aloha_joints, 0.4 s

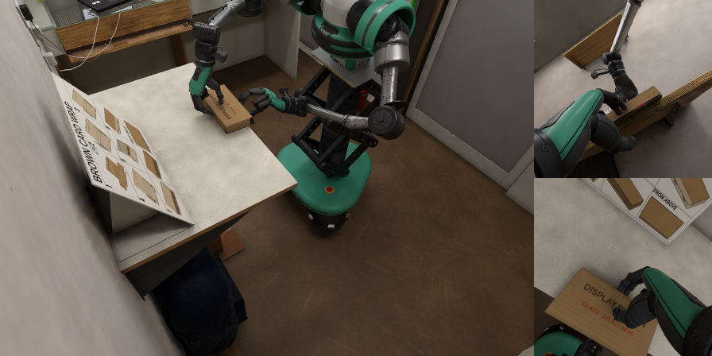R joints 102 -2 -84 43 84 -80 45, 616 74 991, -37 12 -92, 93 7 -37, 31, tips 15 25 124, 24 71 126, 6 71 126, -10 40 66, -21 39 60. L joints 46 47 -84 118 -75 -73 112, 506 71 936, 96 -15 -25, -25 3 -97, 53, tips 15 -12 125, 24 -82 126, 6 -78 124, -10 -40 66, -21 -39 59. Torso joints 229. Base. Camera 934 932 1694, -33 -55 -77, -86 52 -1
[0.803, 0.825, -1.473, 2.054, -1.314, -1.269, 1.950, 0.55, 0.015, -0.012, 0.125, 0.024, -0.082, 0.126, 0.006, -0.078, 0.124, -0.010, -0.040, 0.066, -0.021, -0.039, 0.059, 1.782, -0.038, -1.472, 0.744, 1.458, -1.403, 0.784, 0.33, 0.015, 0.025, 0.124, 0.024, 0.071, 0.126, 0.006, 0.071, 0.126, -0.010, 0.040, 0.066, -0.021, 0.039, 0.060, 0.229, 0.000, 0.000, 0.000]

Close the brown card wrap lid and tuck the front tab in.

[0.808, 0.827, -1.467, 2.057, -1.302, -1.261, 1.946, 0.61, 0.015, -0.012, 0.125, 0.023, -0.082, 0.126, 0.006, -0.088, 0.126, -0.010, -0.040, 0.066, -0.021, -0.039, 0.059, 1.781, -0.037, -1.472, 0.749, 1.460, -1.406, 0.787, 0.16, 0.015, 0.025, 0.124, 0.023, 0.065, 0.125, 0.006, 0.065, 0.124, -0.010, 0.040, 0.066, -0.021, 0.039, 0.060, 0.229, 0.000, 0.000, 0.000]
